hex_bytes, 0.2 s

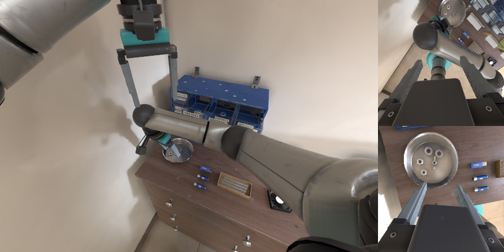R -74 471 372, 24 95 19, 79 -7 -61, 60. L -79 177 299, 0 100 0, 93 0 36, 80. Camera 587, 0 67 74, 100 0 0

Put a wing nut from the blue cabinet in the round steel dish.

done
